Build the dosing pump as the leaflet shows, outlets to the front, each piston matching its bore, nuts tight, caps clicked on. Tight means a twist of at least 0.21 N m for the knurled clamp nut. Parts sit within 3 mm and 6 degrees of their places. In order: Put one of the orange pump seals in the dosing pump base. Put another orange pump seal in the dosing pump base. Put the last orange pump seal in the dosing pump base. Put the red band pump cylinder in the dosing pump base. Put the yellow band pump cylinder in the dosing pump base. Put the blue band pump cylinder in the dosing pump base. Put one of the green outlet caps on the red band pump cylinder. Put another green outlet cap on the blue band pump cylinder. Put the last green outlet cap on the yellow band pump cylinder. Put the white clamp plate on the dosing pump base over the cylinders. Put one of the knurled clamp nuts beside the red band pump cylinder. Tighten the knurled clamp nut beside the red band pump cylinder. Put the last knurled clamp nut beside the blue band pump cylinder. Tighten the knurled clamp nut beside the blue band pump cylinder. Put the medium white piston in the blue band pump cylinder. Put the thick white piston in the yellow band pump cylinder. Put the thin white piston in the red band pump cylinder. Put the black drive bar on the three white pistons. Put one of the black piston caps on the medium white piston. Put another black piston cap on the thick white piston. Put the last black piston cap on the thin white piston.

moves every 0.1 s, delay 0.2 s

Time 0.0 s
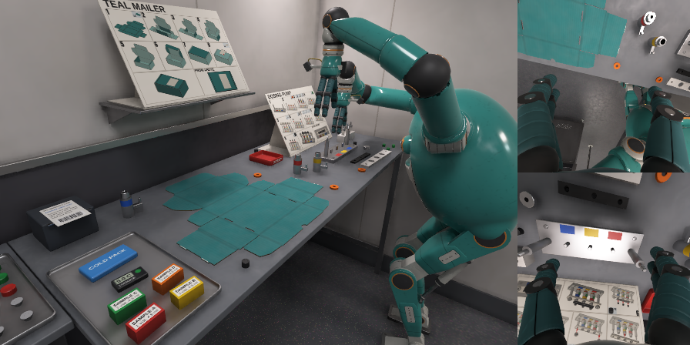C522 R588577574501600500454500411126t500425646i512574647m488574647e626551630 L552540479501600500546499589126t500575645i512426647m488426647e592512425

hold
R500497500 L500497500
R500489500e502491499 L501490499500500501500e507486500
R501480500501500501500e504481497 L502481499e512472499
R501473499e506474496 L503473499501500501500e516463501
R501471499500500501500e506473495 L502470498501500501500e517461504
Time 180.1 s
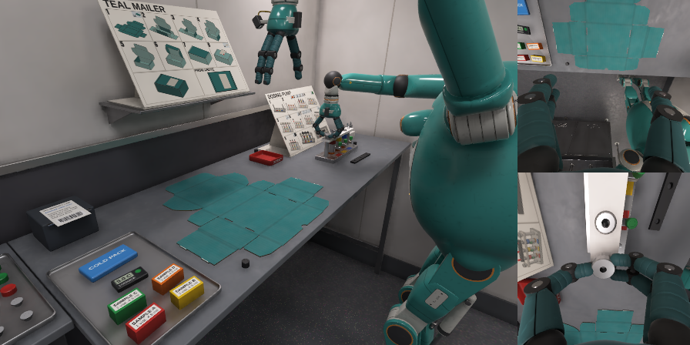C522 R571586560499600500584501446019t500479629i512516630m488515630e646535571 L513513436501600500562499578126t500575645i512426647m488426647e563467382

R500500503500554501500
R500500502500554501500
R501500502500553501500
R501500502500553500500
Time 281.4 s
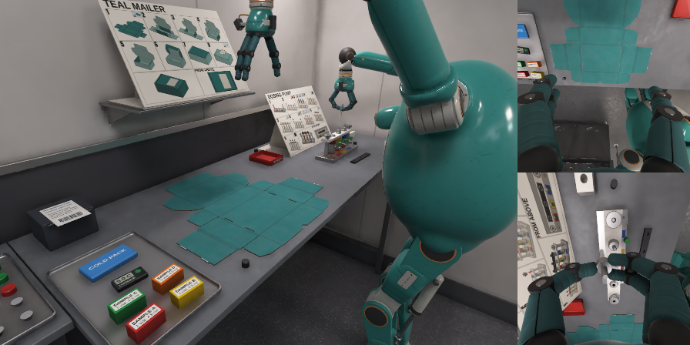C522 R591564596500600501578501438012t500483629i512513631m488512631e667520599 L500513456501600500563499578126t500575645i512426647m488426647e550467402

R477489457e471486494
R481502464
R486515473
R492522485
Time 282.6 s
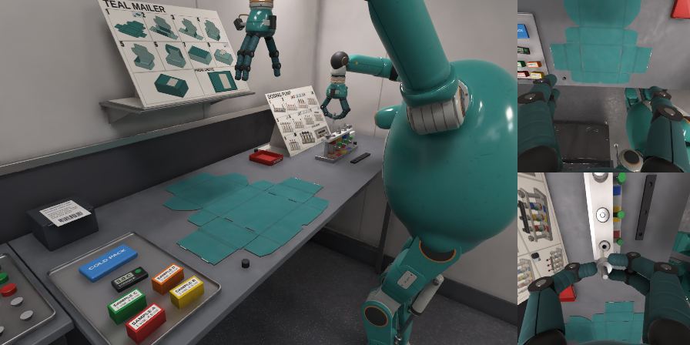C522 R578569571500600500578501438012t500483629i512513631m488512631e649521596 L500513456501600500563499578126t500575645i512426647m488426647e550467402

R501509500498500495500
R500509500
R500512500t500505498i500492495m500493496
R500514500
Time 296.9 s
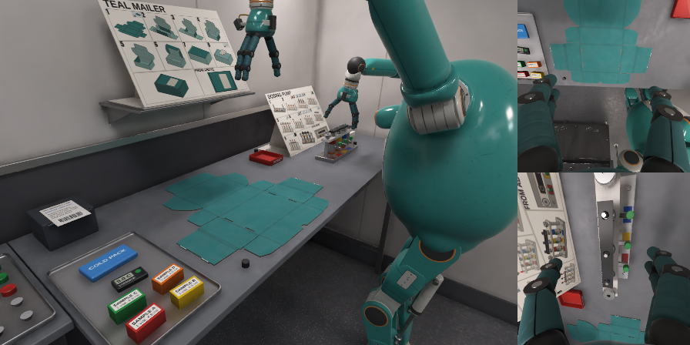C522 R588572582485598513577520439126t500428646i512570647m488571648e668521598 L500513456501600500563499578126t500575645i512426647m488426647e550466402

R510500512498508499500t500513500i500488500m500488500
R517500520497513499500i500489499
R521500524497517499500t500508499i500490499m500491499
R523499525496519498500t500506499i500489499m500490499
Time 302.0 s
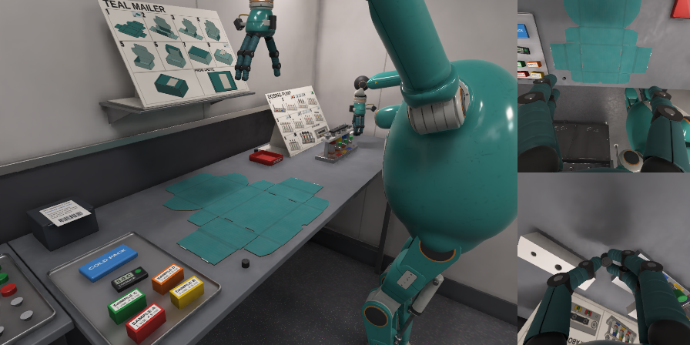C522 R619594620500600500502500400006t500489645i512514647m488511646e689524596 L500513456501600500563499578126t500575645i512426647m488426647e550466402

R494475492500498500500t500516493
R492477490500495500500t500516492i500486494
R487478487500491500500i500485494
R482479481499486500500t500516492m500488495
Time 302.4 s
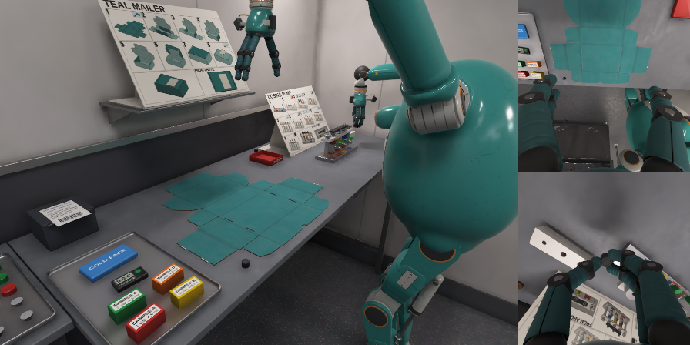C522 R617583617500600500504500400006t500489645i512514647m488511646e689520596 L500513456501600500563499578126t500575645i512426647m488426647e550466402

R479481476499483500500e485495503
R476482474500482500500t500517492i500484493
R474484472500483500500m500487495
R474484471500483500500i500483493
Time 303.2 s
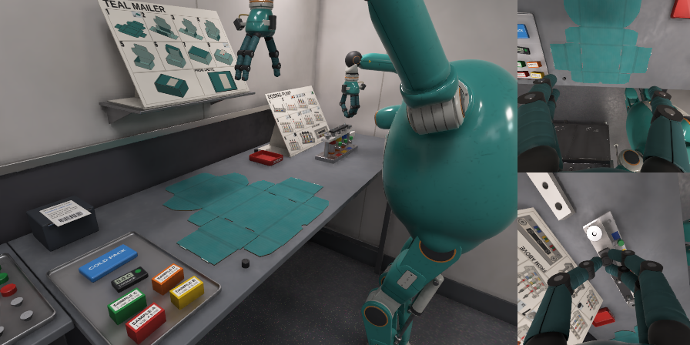C522 R600568598500600501546501411005t500490645i512514647m488509646e675518598 L500513456501600500563499578126t500575645i512426647m488426647e550467402

R499500499500499500500
hold
R500500500
hold
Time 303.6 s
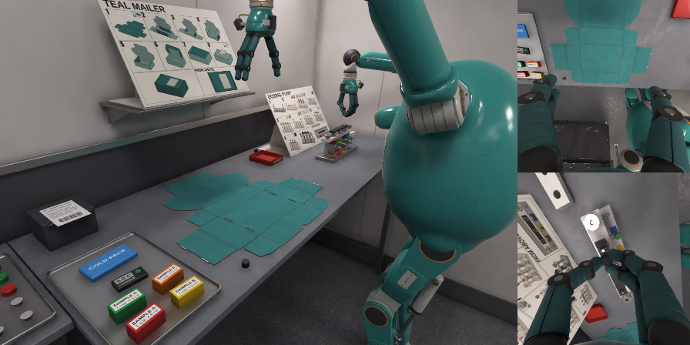C522 R597567595500600500552500415005t500490645i512514647m488509646e671518598 L500513456501600500563499578126t500575645i512426647m488426647e550467402

hold
R499507502499500499500
R498514503498500499500
R498517503498500499500
R499514502499500499500
R499511501
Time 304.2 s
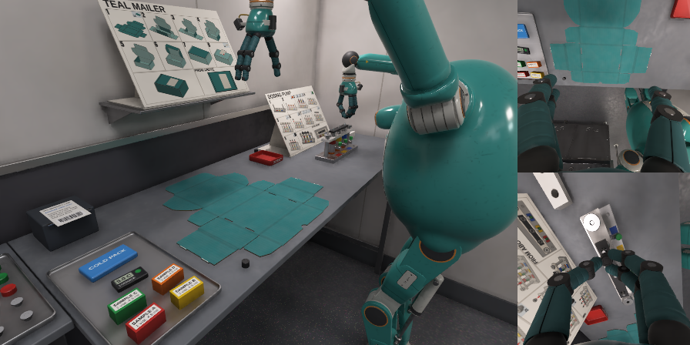C522 R596569595501600499552498415005t500490645i512514647m488509646e671519598 L500513456501600500563499578126t500575645i512426647m488426647e550467402

R500510500
R500511500m500490496
R500512500
R500508500
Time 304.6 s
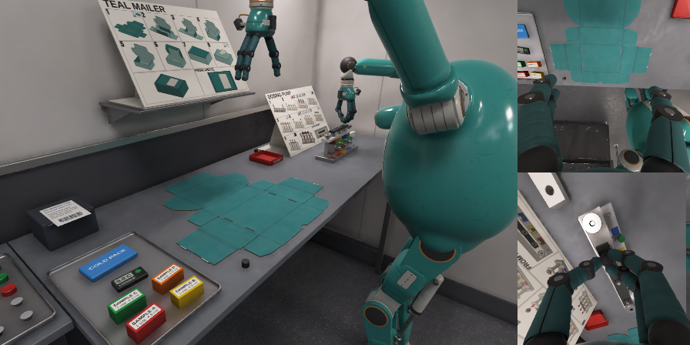C522 R596575596502600498552497415005t500490645i512514647m488509646e670521599 L500513456501600500563499578126t500575645i512426647m488426647e550467402

hold
hold
hold
hold
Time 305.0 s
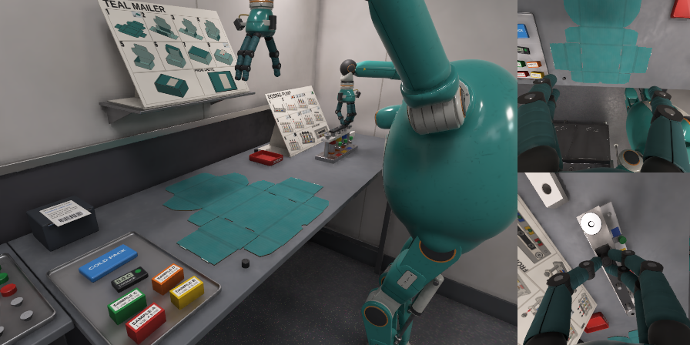C522 R596577596501600498552497414005t500490645i512514647m488509646e670522599 L500513456501600500563499578126t500575645i512426647m488426647e550467402

hold
R500502500
R500500500
R500498500
R500496500
hold
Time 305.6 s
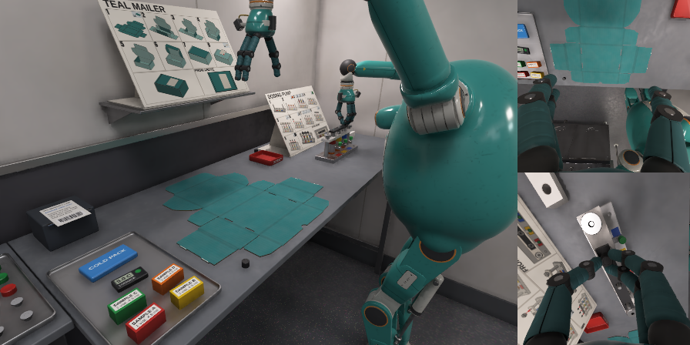C522 R596577596502600498552497415005t500490645i512514647m488509646e670522599 L500513456501600500563499578126t500575645i512426647m488426647e550467402

Rt500517491i500481491m500491496
R500499500
hold
hold
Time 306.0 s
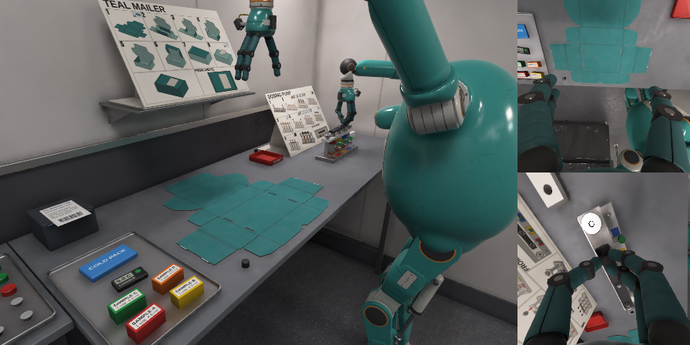C522 R596576596502600498552497415005t500490645i512514647m488509646e670522599 L500513456501600500563499578126t500575645i512426647m488426647e550467402

R500503500
R500506500
R500506500
Rt500513494i500485494m500493497
R500501500t500504498i500495498m500498499
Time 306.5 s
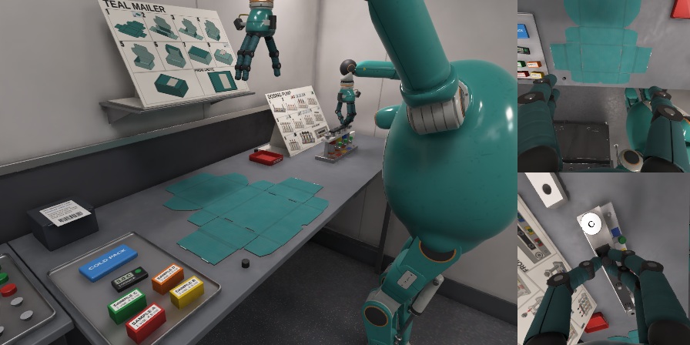C522 R596577596501600498552497415005t500490645i512514646m488509646e670522599 L500513456501600500563499578126t500575645i512426647m488426647e550467402

Rt500499500i500501500m500501500
R500501500t500498500i500502500m500502500
R500499500t500497500i500503500m500503500
R500493500t500496500i500504500m500504500
R500486500t500491500i500507500m500509501
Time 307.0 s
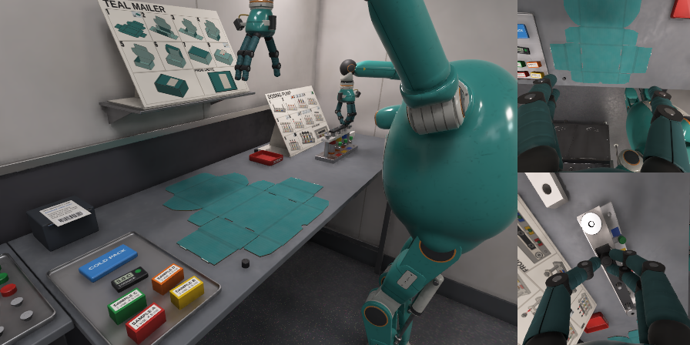C522 R596577596502600498552497415009t500487645i512516647m488511646e670522599 L500513456501600500563499578126t500575645i512426647m488426647e550467402

R500483500t500493500
R501486499i500502500
R500492500i500499500
Rt500499500
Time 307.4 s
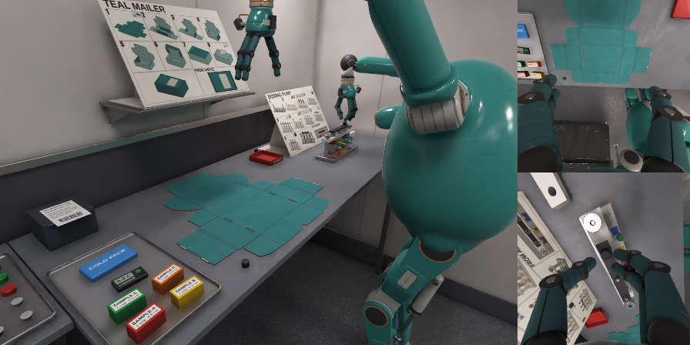C522 R596571595501600498552497415024t500480645i512523647m488519647e670520599 L500513456501600500563499578126t500575645i512426647m488426647e550467402

hold
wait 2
B501501500
B502505500
B503510500
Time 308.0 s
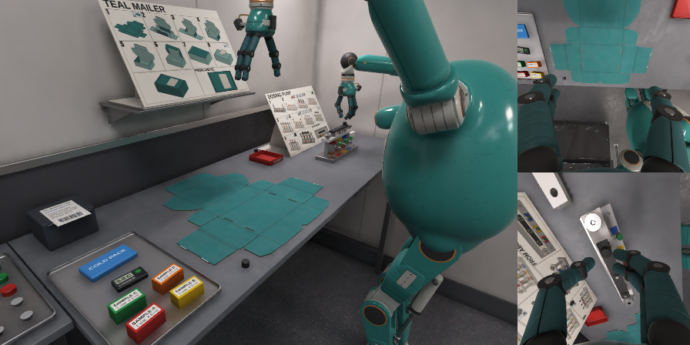C522 R596570596502600498552497415025t500478645i512521647m488520647e670520598 L500513456501600500563499578126t500575645i512426647m488426647e550467402

B505515500
B507520500
R499500499 B509524500
B511528501
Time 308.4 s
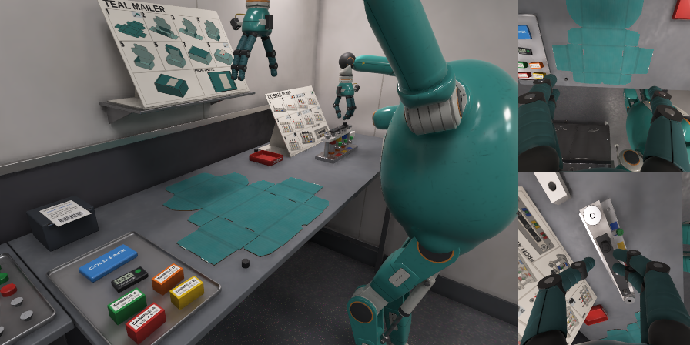C522 R593570594501600498552497415025t500478645i512521647m488520647e666520596 L497513454500600500563500578126t500575645i512426647m488426647e547467400

B512531501
B512534500
B512535500
B513536501
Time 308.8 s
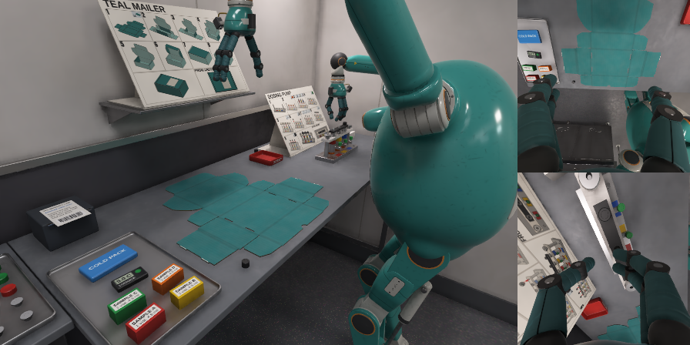C522 R582570587501600498552497415025t500478645i512521647m488520647e655520590 L486513447500600500562499578126t500575645i512426647m488426647e536467394

B514537501
B513537500
B513535500
B512533500
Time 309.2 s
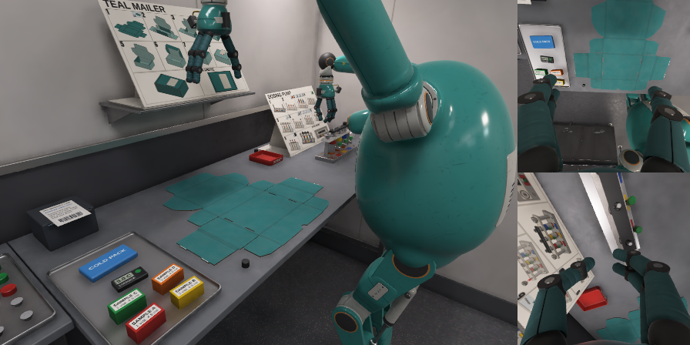C522 R567570578501600498552497415025t500478645i512521647m488520647e641520581 L472513438500600500562499578126t500575645i512426647m488426647e522467385

B511530501
B510527501
B508523500
B507519500
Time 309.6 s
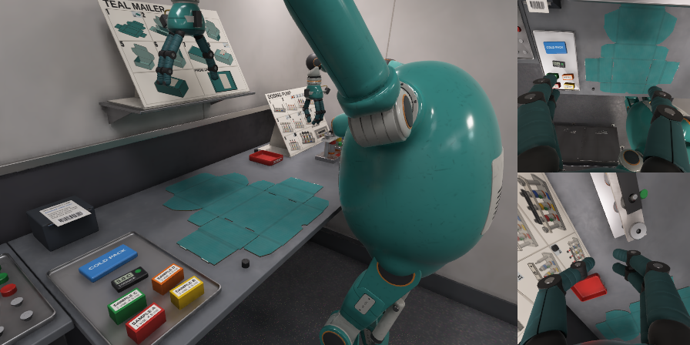C522 R554570570502600498552497415025t500478645i512521647m488520647e628520573 L458513430501600500562499578126t500575645i512426647m488426647e509467377

B505514500
B503509500
hold
hold
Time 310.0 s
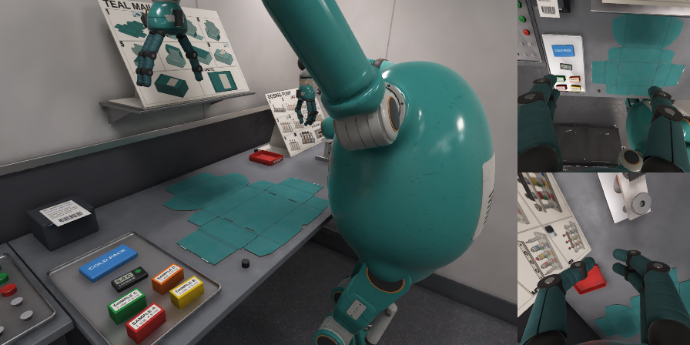C522 R545570565502600498552497415025t500478645i512521647m488520647e620520569 L450513425501600501562499578126t500575645i512426647m488426647e501467372

hold
hold
hold
R488503490500509503500t500498500i500502500m500503500
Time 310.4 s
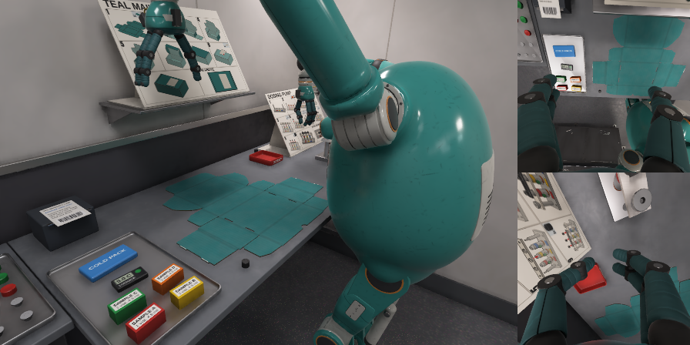C522 R545570565502600498552497415025t500478645i512521647m488520647e619520568 L450513425501600500562499578126t500575645i512426647m488426647e500467371

R477507480501519507500
R469512472501526509500t500498500
R464514469500529510500
R462516469500531511500
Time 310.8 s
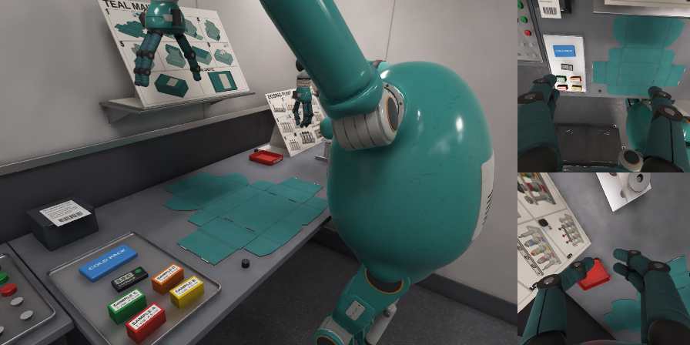C522 R540571560497600498540500408028t500477645i512522647m488522647e617521568 L450513425501600500562499578126t500575645i512426647m488426647e500467371

R462516473500533512500
R463516482500534512500
R465516493500535511500
R468517508501536507500
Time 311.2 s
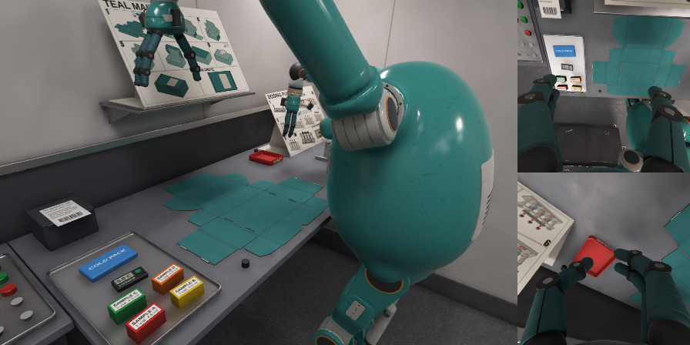C522 R524578548482598503495502400030t500476645i512523647m488523647e606527567 L450513425501600500562499578126t500575645i512426647m488426647e500467371

R471517520501536503500
R475516532501535501500
R479515541500533501500
R482514546500532501500
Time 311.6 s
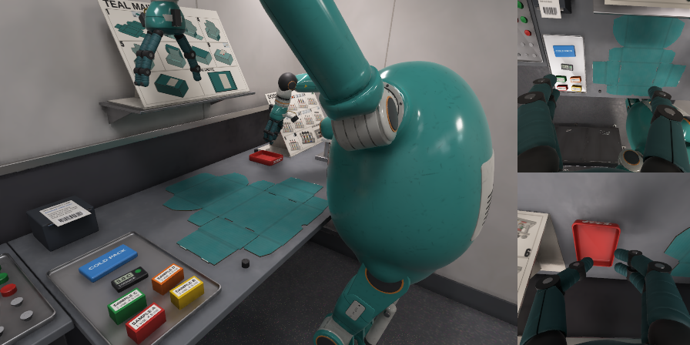C522 R510585550477596515445500417030t500476645i512523647m488523647e594533564 L450513425500600500562499578126t500575645i512426647m488426647e500467371

R483513546501530501500
R486511538501525501500
R489508529501519501500
R494504516501510500500
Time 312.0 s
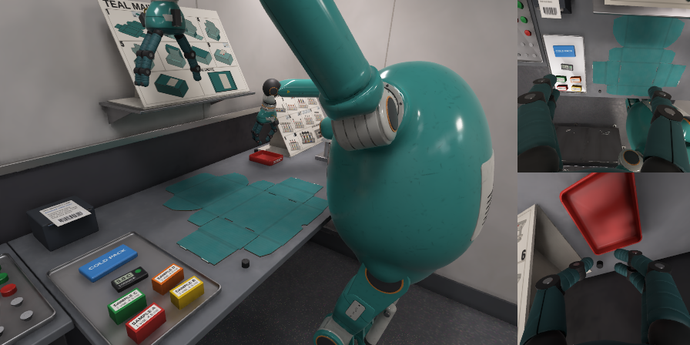C522 R501592569487596524412500452030t500476645i512523647m488523647e584536560 L450513425500600500562499578126t500575645i512426647m488426647e500467371

R499501506501503500500
R501500501
hold
hold
